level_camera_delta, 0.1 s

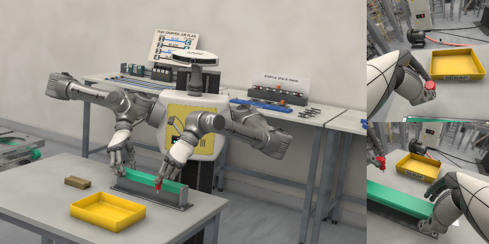R -147 619 1743, 35 92 -18, -51 3 -86, 55, tips 13 15 134, 26 86 136, 7 86 135, -11 44 70. L -29 586 1586, -41 91 7, 17 0 99, 10, tips 16 -33 134, 18 -69 136, 7 -49 67, -11 -47 60. Camera 693, 2 24 97, 100 -8 0

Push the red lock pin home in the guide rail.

R480480512500500500501t500499500i500500500m500500500r500500500 L482488517500505500490t503479494i503521493m500500500r500500500
